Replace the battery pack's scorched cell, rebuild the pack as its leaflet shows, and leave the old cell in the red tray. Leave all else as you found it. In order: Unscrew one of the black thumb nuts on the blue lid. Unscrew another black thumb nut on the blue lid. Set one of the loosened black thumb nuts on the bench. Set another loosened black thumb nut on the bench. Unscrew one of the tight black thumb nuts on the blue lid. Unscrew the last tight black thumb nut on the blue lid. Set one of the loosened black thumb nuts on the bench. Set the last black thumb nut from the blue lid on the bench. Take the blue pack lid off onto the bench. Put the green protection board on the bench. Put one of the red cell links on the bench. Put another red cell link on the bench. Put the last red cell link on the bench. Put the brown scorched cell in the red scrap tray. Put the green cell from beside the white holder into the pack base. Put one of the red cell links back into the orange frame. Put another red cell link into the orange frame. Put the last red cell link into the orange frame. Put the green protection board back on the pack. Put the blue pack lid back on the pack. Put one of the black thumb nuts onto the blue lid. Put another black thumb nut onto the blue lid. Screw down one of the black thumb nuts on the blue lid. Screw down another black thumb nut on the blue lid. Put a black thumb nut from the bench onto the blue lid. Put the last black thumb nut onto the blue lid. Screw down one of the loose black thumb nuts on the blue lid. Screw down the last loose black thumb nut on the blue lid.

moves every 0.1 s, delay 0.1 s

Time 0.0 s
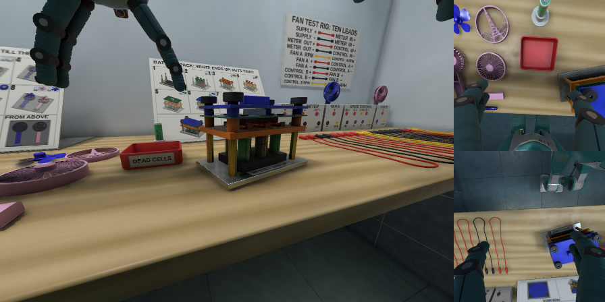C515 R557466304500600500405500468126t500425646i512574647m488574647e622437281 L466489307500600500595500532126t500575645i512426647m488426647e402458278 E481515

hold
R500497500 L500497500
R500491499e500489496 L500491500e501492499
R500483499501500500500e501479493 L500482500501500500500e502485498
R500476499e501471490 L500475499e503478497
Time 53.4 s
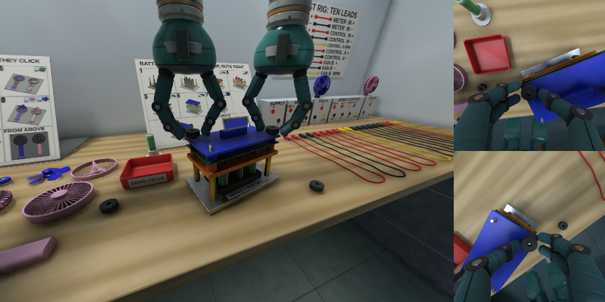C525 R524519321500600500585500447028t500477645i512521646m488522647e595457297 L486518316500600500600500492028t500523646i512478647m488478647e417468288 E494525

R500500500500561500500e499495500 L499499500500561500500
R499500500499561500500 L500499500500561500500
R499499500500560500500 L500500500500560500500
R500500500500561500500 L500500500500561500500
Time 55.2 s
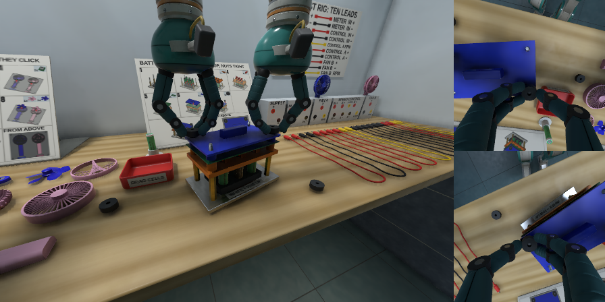C525 R524518321500600500400500498017t500481645i512515645m488515646e594453297 L486518316500600500412500452015t500518645i512485645m488486646e417467288 E494525

R499499500500453500500 L501499500500453499500
R499499500500442500500 L501499500500441500500
R499499500500439500500 L501499501500439500500
R500499500500439500500 L501499501500438500500
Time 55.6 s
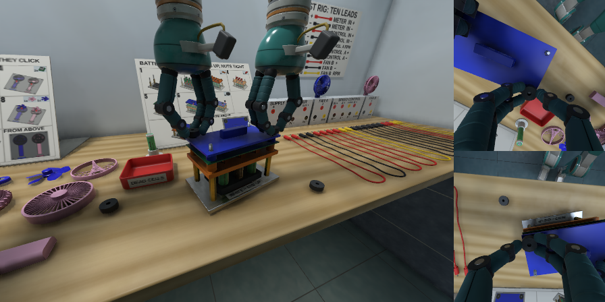C525 R523518321500600500424500435017t500480645i512515645m488514646e594455297 L486518316500600500462500407015t500518645i512486646m488486646e417467288 E494525

R500499500500440500500e501500500 L500500500500439500500
R500500500500439500500 L500500500500438500500
R500500500500440500500 L500500500500439500500
R500500500500439500500 L501500501500439500500
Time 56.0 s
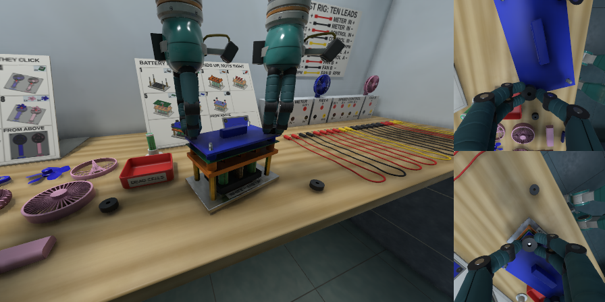C525 R523518321500600500503500400017t500481645i512516645m488514646e594455297 L486518316500600500550500413015t500518645i512486646m488486646e417468288 E494525

R500500500500439500500 L501500501500440500500
R500499500500440500500e501500499 L501500501500439500500
R501499500500440500500 L501500501500439500500
R500500500500439501500 L500500501500439500500
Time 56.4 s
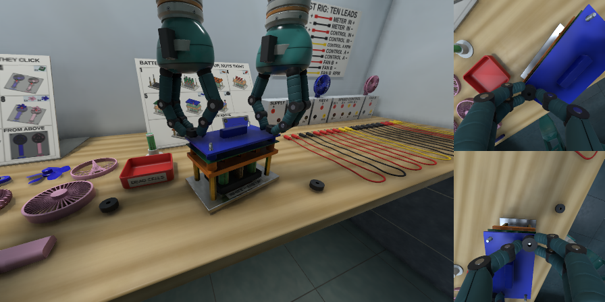C525 R523519320500600500580500440017t500481645i512516645m488515646e594457297 L486518316500600500599500484015t500518645i512485646m488486646e417469288 E494525

R500500501500439501500 L499500501500439500500
R500500501500439500500 L499500501500439500500
R500500501501439500500e500499500 L499500501500440500500
R500500501501439500500 L499500500500439500500
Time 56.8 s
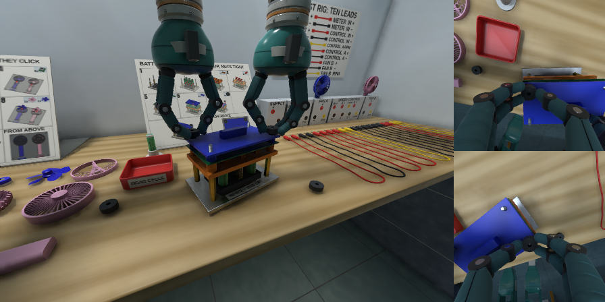C525 R523519320500600500597500526017t500481645i512516645m488515646e594458297 L486518316500600500574500568015t500518645i512485646m488486646e417470288 E494525

R500500501500440500500 L500499500500439500500
R500500501500440500500 L500499500500439500500
R500500501500439500500 L500500500500439500500i500507497
R499500501500439500500 L500500500499440500500
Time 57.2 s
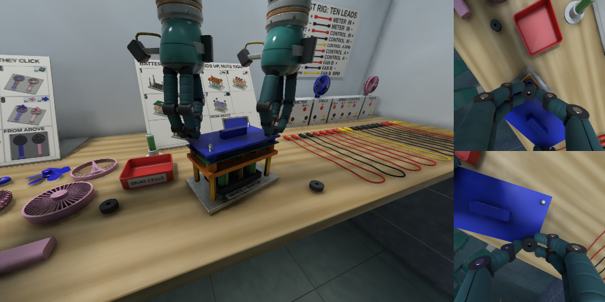C525 R524519320500600500540500592017t500481645i512516645m488515646e594459297 L486518316500600500492500600015t500518645i512485646m488486646e417470288 E494525

R499500501500440500500e500500500 L500500500499440500500
R499500501500439501500 L500499500500439500500
R499500501500439501500 L500499500500439500500
R499500501500439500500 L501500500500439500500e500499501
